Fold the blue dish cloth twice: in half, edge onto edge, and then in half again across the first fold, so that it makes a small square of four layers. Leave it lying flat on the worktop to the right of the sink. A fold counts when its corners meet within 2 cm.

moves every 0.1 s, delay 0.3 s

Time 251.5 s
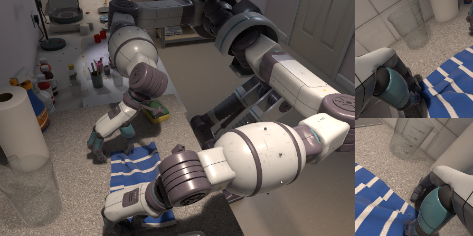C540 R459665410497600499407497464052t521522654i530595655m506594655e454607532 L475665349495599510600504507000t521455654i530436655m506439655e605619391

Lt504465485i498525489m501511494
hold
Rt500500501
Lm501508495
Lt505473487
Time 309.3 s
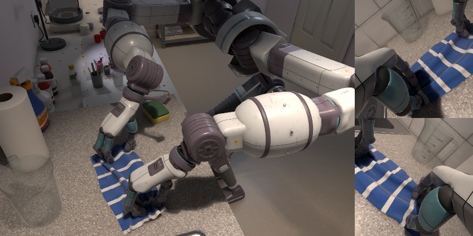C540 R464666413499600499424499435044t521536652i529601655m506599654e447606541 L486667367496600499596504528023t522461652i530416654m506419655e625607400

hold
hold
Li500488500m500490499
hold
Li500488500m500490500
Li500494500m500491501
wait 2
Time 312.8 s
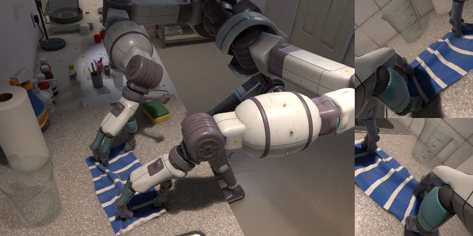C540 R463665412500600499424499435064t522535652i530619655m506617654e447606541 L486666366497600499596503528059t522464653i530383655m506386655e625607400

hold
L499501499
Le501504500
hold
R500487502500501500500t500487501i500499500m500496500 L500494500t500506500i500502500m500503500
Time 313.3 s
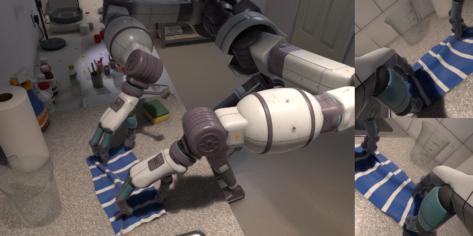C540 R463661413500600499424499435064t522534653i530619655m506617654e447604541 L487663366496600499596504528061t522466653i530383655m506386655e625606400

R498466505500504500500i500495500m500493500 L500485500500498500500i500506500m500506500
R497449510500506500500i500492499m500490500 L499477501500497500500i500509500m500510500
R497444515500506500500t500496500i500491499m500489500e506458511 L498474503500497500500i500511500m500511500
R495448523500506500500i500491500m500489500e504454519 L493478506500497500500i500511500m500511500
R492455532500506500500i500491500m500489500e498461528 L487485510500497499500i500511500m500511500
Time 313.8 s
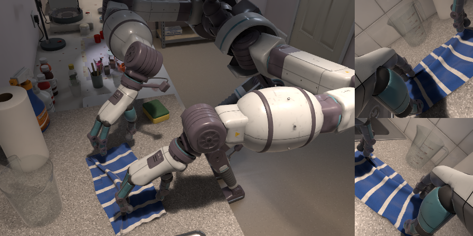C540 R463653414500600499422499438070t522524653i530616655m506613654e447601542 L486659366496600499595504530062t522471653i530386655m506390655e625607400

R490466542501506499500i500489500m499494500 L482493514500497499500i500511500m500511500
R487477549501506499500i500489500m499495500 L480499516500497499500i500511500m500511500
R487485553501506500500i500499500m500499500 L480503516500497500500i500511500m500506500
R487488554501507500500t501511498i500496499m500495499 L480504515500497500500i500506500m500504500
R488489554501507499500t499500500i500498500m500497500 L481504515500497500500t500501500i500501500
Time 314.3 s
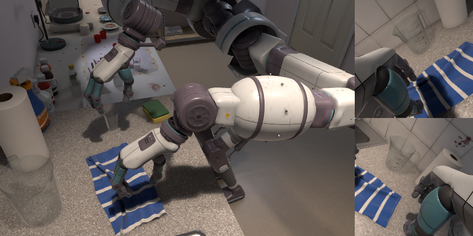C540 R459630430500600499415499447057t522522653i529601655m506598655e447582554 L481650371497600499593503535046t522472653i530403655m506407655e621609397

R487490555501506499500t500503500i500495500m500498500 L481504515500497500500t500496499i500502499m500503499
R487491555501506499500t499494501i500498501 L481505516500497499500t499500500i500502500m500500499
R487490556502506499500 L480505516500497499500
R487490555502506499500t500497500 L482504514
R487490555501506499500 L486503511500498500500
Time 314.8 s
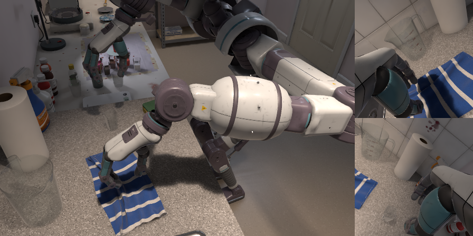C540 R452623458499600498410499457049t521525653i529595655m506594654e439577578 L471652379497600499591503541037t522470653i530412654m506413655e611614393

R487490555501506499500 L492502507
R487489556501506500500e501496550 L497501503
R489490549502506500500e503495544
R492493538502505499500e503497535
R494497523e502500521
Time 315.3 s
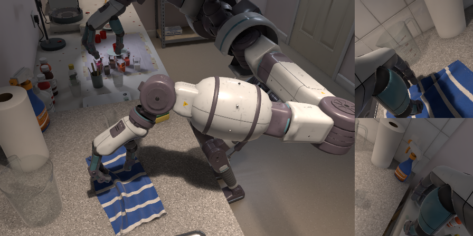C540 R445618487500600498406499467052t521522653i529594655m506594654e435575604 L463654384498600499590502544038t521471653i530413655m506412654e602620390

R496499510501501500500e501500510
Re500500501
hold
hold
L500508500
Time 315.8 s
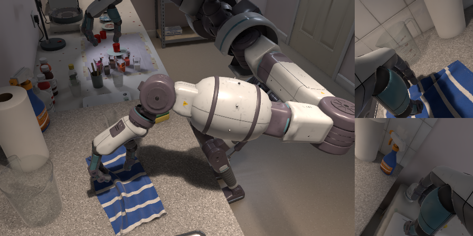C540 R441615501500600499404500472052t521522653i529594655m506594654e436574620 L463654385498600499590502544038t521471653i530413655m506412654e602620390

L499517500
L500522500
L500522500
L500520500
L500516500
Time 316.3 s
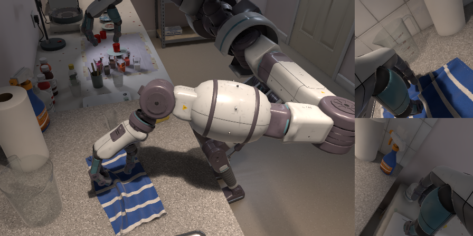C540 R442615501500600500404500472052t521522653i529594655m506594654e436574619 L463658385498600499590502544038t521471653i530413655m506412654e603620390

L500512500
L500509500
L500505500499500500500
Lt501500500
hold
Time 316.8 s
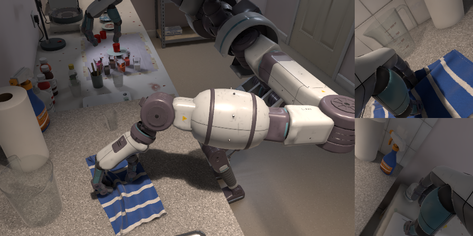C540 R442615501500600500404500472052t521522653i529594655m506594654e436574619 L463666385498600499590502544038t521471653i530413655m506412654e604619391

hold
Li500489500m500490501
hold
hold
Lm500497500
hold
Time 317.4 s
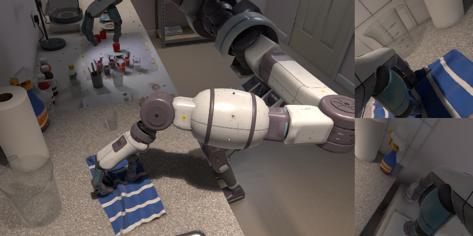C540 R442615501500600500404500472052t521522653i529594655m506594654e436574619 L464666385498600499590502544039t521471653i530411655m506411654e604619390

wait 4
Li500486500m500487500
hold
Lm500488500
hold
hold
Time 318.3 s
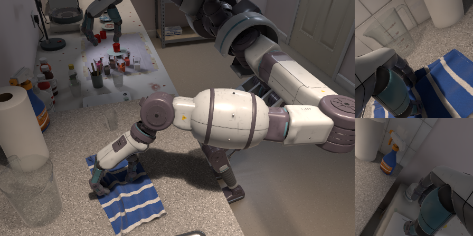C540 R442615501500600500404500472052t521522653i529594655m506594654e436574619 L464666385498600499590502544050t521471653i530400655m506400655e604619390

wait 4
L499501499
L500496500
L500489500
L500483500500499501500
L500485500500492501500
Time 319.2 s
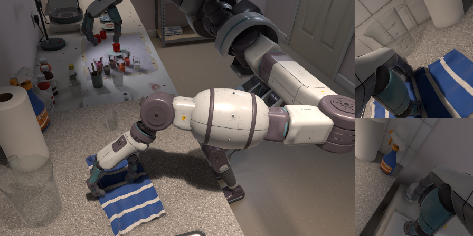C540 R442615501500600500404500472052t521522653i529594655m506594654e436574619 L464666384498600499590502544062t521471653i530389655m506389655e604620390

L500493500500485500500
L499497500500482500500
L499498500500481500500
L500497500500481499500
L500497501500481499500
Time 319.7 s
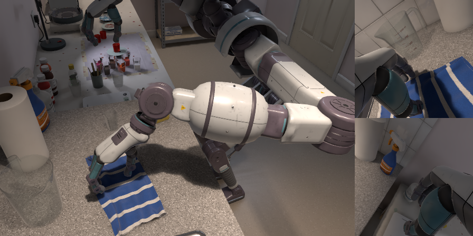C540 R442615501500600500404500472052t521522653i529594655m506594654e436574619 L464661384497600499583503556062t522471653i530389655m506389655e602620390

L500497501500481499500
L500498501499481499500
L500498500499481499500
L500497500500481499500e476512497
L500497501500481499500
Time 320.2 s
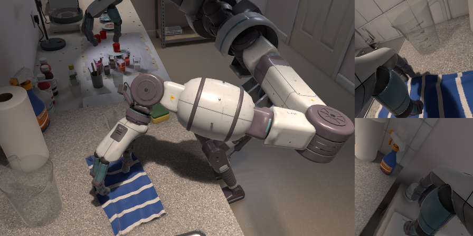C540 R442615501500600500404500472052t521522653i529594655m506594654e436574619 L464659385498600499559502581062t522471653i530389655m506389655e595626388

L500497502499481499500
L501499501499481499500
L501498501500481499500
L501498501500481499500e475508500
L501499502500482499500e478498500
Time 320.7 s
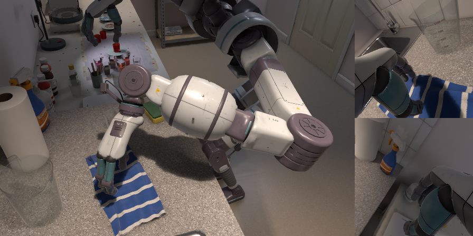C540 R442615501500600500404500472052t521522653i529594655m506594654e436574619 L464657385499600498529503596062t522471653i530389655m506389655e583632387

L501499502500486499500e487488499
L501499501500491499500e493483499
L501499500500493499500e497481499
L501500501500493499500e498480499
L501500501500493500500e496480500
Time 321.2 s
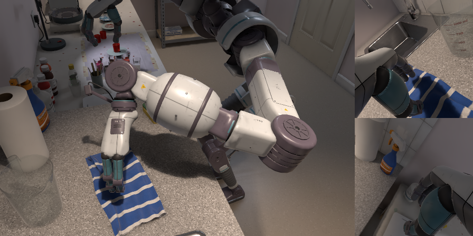C540 R442615501500600500404500472052t521522653i529594655m506594654e436574619 L464657385499600498499502600062t522471653i530389655m506389655e573633387

L501500501500493500500e497481500
L501500501500493500500e496481500
Re500501500 L501500501500493500500e496480501
Re500502499 L501500500500492500500e496480501
L501499500501492500500e496481502
